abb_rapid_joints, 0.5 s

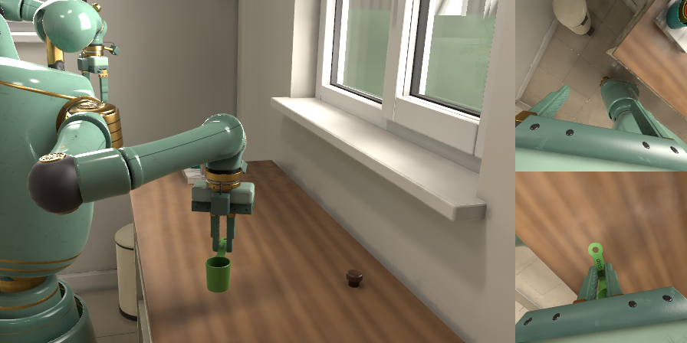R joints 111 130 -86 126 -130 122 -90, 220 -550 95, 0 0 -100, 70 -72 0, 15. L joints 21 135 14 129 164 -91 63, 366 303 246, 0 0 -100, 0 -100 0, 110. Torso joints 188. Base. Camera -349 -1294 541, 63 72 -30, 76 -65 3
T_ROB_R: MoveAbsJ [110.6,130.2,-85.8,125.9,-130.0,121.7,-90.4], vmax, fine, tool0;
T_ROB_R: g_MoveTo 15.2;
T_ROB_L: MoveAbsJ [20.9,135.2,14.3,128.7,164.2,-90.8,63.5], vmax, fine, tool0;
T_ROB_L: g_MoveTo 110.0;
Set_torso [187.9];
Set_base [0.0,0.0,0.0];

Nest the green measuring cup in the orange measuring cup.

T_ROB_R: MoveAbsJ [114.6,117.9,-84.9,126.2,-132.6,129.7,-65.0], vmax, fine, tool0;
T_ROB_R: g_MoveTo 9.5;
T_ROB_L: MoveAbsJ [20.8,135.1,14.2,128.7,164.1,-90.8,63.5], vmax, fine, tool0;
